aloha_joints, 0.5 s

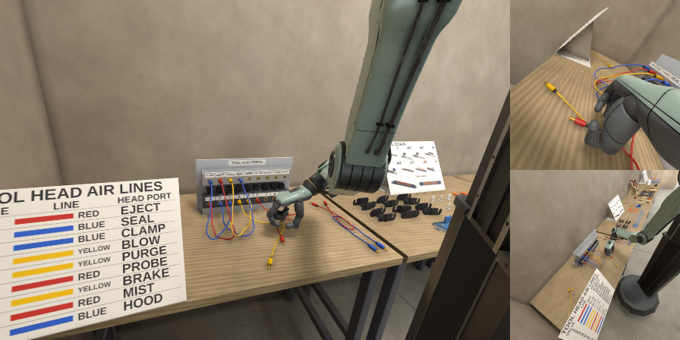R joints 74 12 65 44 -98 -103, 311 -294 40, 7 24 -97, 86 47 18, 9, tips 22 36 129, 24 77 131, 8 52 89, -13 48 80. Torso joints 830. Base. Camera 104 386 491, 41 -85 -32, -89 -45 6
[1.299, 0.202, 1.128, 0.760, -1.711, -1.795, 0.08, 0.022, 0.036, 0.129, 0.024, 0.077, 0.131, 0.008, 0.052, 0.089, -0.013, 0.048, 0.080, 0.830, 0.000, 0.000, 0.000]

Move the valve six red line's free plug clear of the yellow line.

[1.280, 0.220, 1.099, 0.738, -1.721, -1.865, 0.08, 0.022, 0.036, 0.129, 0.023, 0.077, 0.131, 0.008, 0.052, 0.090, -0.013, 0.048, 0.079, 0.830, 0.000, 0.000, 0.000]
